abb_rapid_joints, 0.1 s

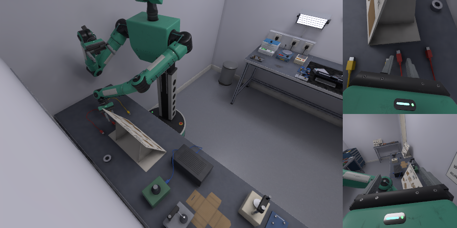R joints 44 24 -14 131 -102 75 -1, 491 -64 1396, 33 92 -22, 94 -34 2, 110. L joints 65 -19 -109 51 -128 97 139, 574 -109 895, 31 55 -78, 86 -51 -1, 36. Torso joints 807. Base. Camera 1077 670 1879, -59 -30 -75, -46 89 1
T_ROB_R: MoveAbsJ [44.0,24.4,-13.7,131.3,-101.5,75.1,-1.2], vmax, fine, tool0;
T_ROB_R: g_MoveTo 110.0;
T_ROB_L: MoveAbsJ [65.4,-18.6,-109.4,51.4,-128.3,97.0,139.3], vmax, fine, tool0;
T_ROB_L: g_MoveTo 35.9;
Set_torso [807.0];
Set_base [0.0,0.0,0.0];

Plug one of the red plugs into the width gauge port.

T_ROB_R: MoveAbsJ [44.0,24.4,-13.6,131.4,-101.5,75.1,-1.1], vmax, fine, tool0;
T_ROB_L: MoveAbsJ [64.1,-18.5,-110.3,49.2,-129.1,94.9,138.6], vmax, fine, tool0;
Set_base [-0.1,0.0,0.0];
